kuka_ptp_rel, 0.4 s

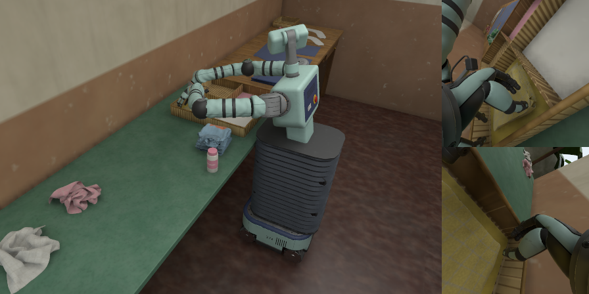R joints 94 18 -73 43 110 -46 -37, 696 70 60, 35 0 -94, 19 98 7, 29, tips 13 19 105, 17 60 106, 3 60 105. L joints 88 54 -78 93 118 -52 -23, 552 67 60, 9 0 -100, -10 100 -1, 28, tips 13 -19 105, 18 -60 105, 4 -60 105. Torso joints 167. Base. Camera -300 1458 1016, 37 -71 -60, -88 -48 2

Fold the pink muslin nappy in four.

R: PTP_REL {A1 3.28, A2 2.49, A3 0.03, A4 3.38, A5 0.14, A6 -3.59, A7 6.90}
R: GRIP(28.8)
L: PTP_REL {A1 3.70, A2 2.28, A3 0.93, A4 2.14, A5 2.75, A6 -3.35, A7 4.29}
